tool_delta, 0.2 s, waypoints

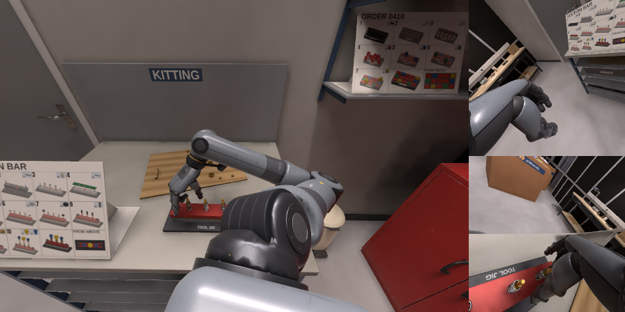R -157 467 367, 0 100 0, -78 0 -62, 54, tips 17 0 125, 28 96 126, 6 47 96, -13 40 66. L -456 287 -292, 0 100 0, 87 0 -49, 32, tips 17 -22 124, 26 -71 124, 6 -71 124, -13 -40 67. Base. Head -77 36. Camera 1415, 0 59 80, 100 0 0

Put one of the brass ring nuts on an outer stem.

R501499500500500500514t500487496i501510497m500497483r500500500 L500501500500500500499t500500500i500500500m500500500r500500499 B500500500
